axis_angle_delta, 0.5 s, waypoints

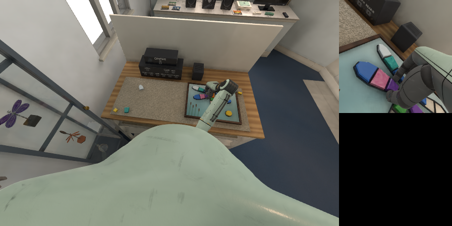R 655 -220 41, 0 0 -100, 98 21 0, 14, tips 20 33 148, 20 79 151, 8 53 80, -13 50 71. Camera 94 7 746, 47 5 -88, 12 -99 0

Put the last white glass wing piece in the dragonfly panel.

position: 0.2 1.3 2.7; rotation: -0.21 -0.04 0.98 2.5; gripper: 1.5; thumb: 0.0 0.0 0.0; index: -0.1 0.2 0.0; middle: 0.0 0.0 0.3; ring: 0.0 -0.1 0.6
